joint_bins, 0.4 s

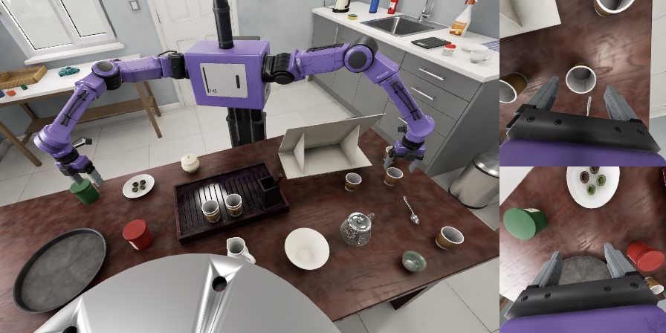R joints 106 45 55 58 -40 -92 27, 616 -424 204, 0 0 -100, -12 99 0, 78. L joints 147 62 -55 69 16 -52 -60, 212 760 97, 0 0 -100, -3 100 0, 86. Torso joints 780. Base. Camera 1025 382 834, -67 -23 -70, -25 96 -8

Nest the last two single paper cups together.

128 128 128 128 128 128 128 212 122 133 135 125 124 131 129 232 128 128 128 128
